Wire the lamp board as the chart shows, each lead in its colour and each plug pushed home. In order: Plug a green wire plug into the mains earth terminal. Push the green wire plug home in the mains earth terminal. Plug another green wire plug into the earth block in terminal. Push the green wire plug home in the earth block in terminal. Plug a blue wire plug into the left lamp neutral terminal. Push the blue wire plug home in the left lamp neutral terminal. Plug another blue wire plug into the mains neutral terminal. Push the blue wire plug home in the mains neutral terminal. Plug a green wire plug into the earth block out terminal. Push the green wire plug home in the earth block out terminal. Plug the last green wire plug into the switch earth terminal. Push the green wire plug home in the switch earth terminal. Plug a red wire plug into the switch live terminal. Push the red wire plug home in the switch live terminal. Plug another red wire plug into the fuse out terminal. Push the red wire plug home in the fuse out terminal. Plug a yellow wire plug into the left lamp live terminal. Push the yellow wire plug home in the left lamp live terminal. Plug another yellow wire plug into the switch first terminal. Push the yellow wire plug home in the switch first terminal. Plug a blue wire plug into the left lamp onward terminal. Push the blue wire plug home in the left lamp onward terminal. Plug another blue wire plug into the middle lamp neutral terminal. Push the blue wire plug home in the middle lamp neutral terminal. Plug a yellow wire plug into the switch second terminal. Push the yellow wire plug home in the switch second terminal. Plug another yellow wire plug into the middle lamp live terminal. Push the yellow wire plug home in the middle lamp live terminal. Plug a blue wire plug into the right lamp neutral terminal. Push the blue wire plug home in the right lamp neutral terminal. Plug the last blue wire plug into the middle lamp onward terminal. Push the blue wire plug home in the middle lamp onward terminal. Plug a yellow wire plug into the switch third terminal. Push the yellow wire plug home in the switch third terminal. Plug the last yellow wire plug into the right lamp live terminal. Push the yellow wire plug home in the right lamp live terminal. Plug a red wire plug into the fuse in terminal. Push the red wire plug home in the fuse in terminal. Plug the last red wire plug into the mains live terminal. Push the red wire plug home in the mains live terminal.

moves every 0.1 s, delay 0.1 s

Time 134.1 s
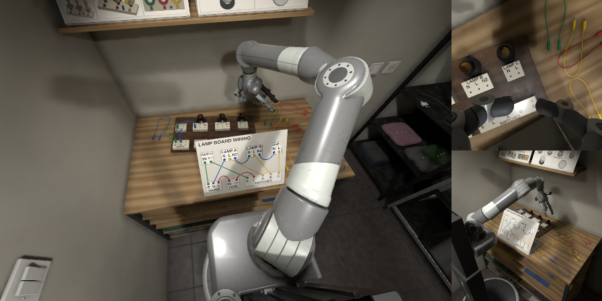C555 R534659438513598516593494464026t500472658i530625657m500521660r470625657e571568343 E491555

R543528525497498499500t500504500m500499500
R540533525497497499500t500504500
R536538524498498499500t500501499i500499501m500497499r500499501
R529543521498498499500t500502500i500501500m500499500r500501500
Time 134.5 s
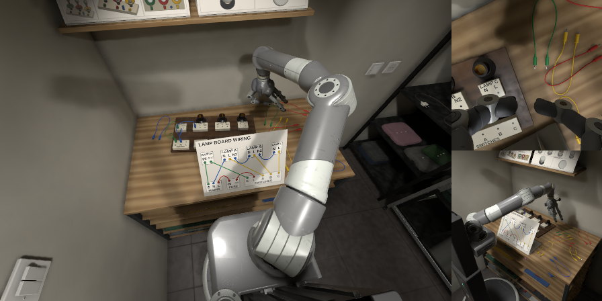C555 R553672449513599510594491468020t500476658i530625657m500520660r470625657e573584350 E491555

R523547518498498499500t500501500m500501500
R518549517499498499500m500501500
R513547515499499499500
R507540510
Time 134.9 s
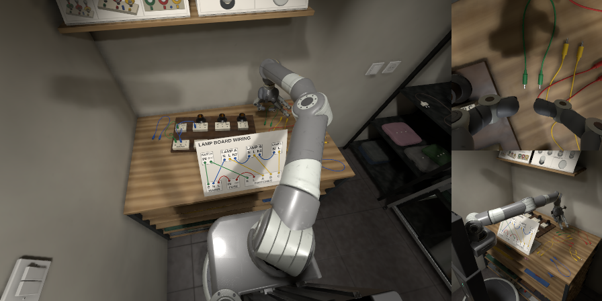C555 R564693458513599506595489471019t500478658i530625657m500520660r470625657e569604358 E491555

R502531506
R501516503
hold
hold
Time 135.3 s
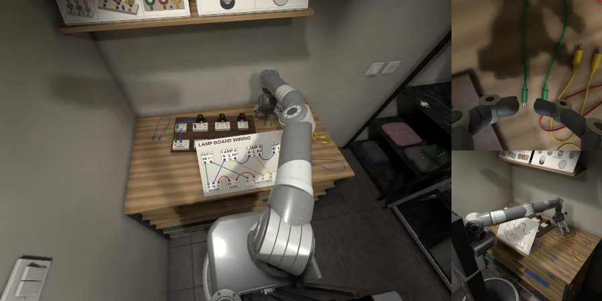C555 R566706461514599505595488472018t500478658i530624658m500520660r470624658e564616361 E491555

hold
hold
hold
hold
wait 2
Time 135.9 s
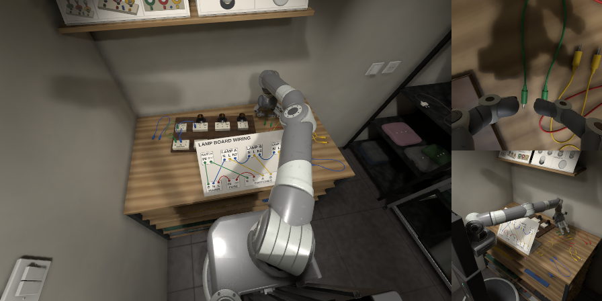C555 R566706461514599506595488472018t500478658i530624658m500520660r470624658e564616361 E491555

R500509498
R500518495
R500523495500501500500
R500521496
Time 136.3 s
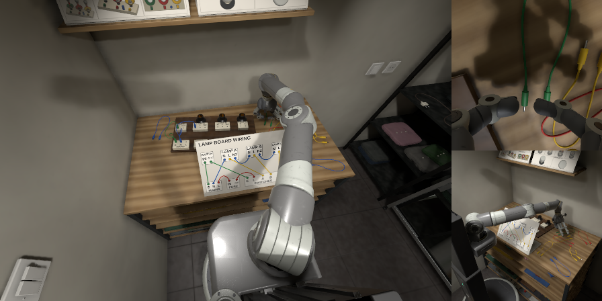C555 R566711459514599505595488471018t500478658i530624658m500519660r470624658e565617361 E491555

R499519497
R501515499
R501508500
hold
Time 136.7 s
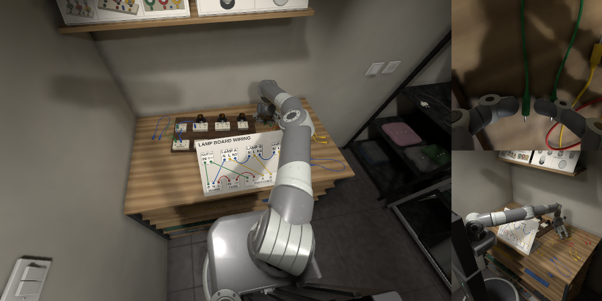C555 R566719458514599505595488471018t500478658i530624658m500519660r470624658e565621361 E491555

hold
Rt500504500m500496500
Rt500505500m500495500
hold
R500500500t500504500m500495500
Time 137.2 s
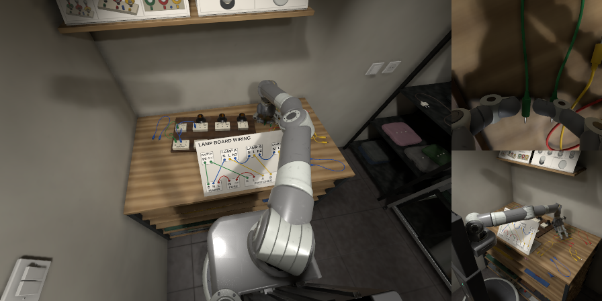C555 R566719459514599505595488471013t500480658i530624658m500517660r470624658e565621361 E491555

Rt500503500m500495500
Rt500503500m500495500
Rt500499500m500499500
Rt500502498i500499501m500496497r500499501
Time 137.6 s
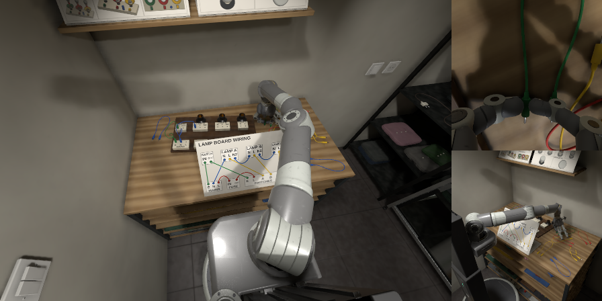C555 R566719459514599505595488471006t500484658i530624658m500513660r470624658e565622361 E491555

Ri500498502r500498502
Rt500504498i500497503m500495497r500497503
hold
Ri500497502m500494498r500497502
